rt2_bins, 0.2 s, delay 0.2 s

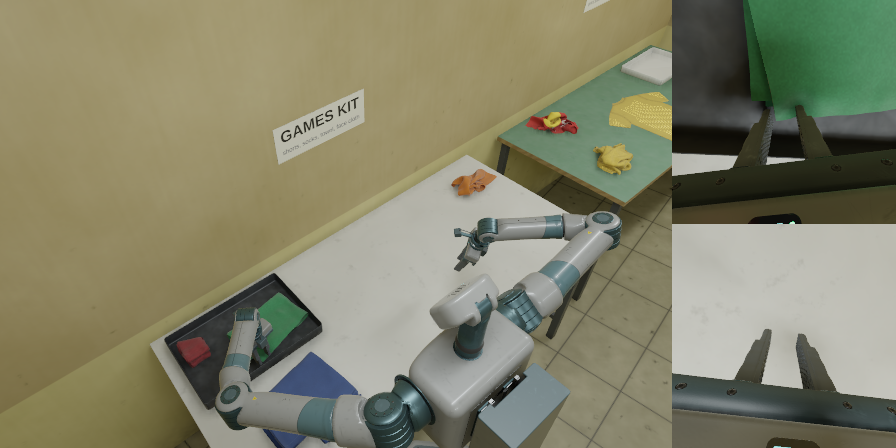R 447 -482 170, 35 1 -94, 48 -86 17, 38. L 688 281 21, 2 -6 -100, 23 -97 6, 35. Base. Camera -297 600 1625, 59 -41 -70, -62 -78 -6

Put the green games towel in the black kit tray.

0 128 128 128 128 128 128 180 128 127 128 129 127 128 197 128 128 128
